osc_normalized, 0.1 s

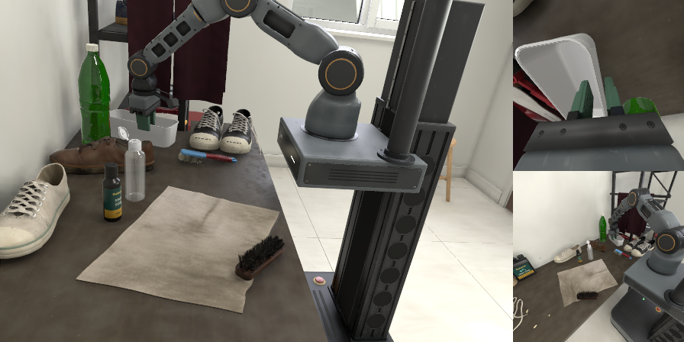R 572 -198 71, -4 -12 -99, 35 93 -12, 22. Camera 427 1039 498, -16 -90 -41, -99 12 12

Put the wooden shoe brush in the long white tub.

[0.000, 0.000, 0.012, 0.000, 0.000, 0.000, 0.53]
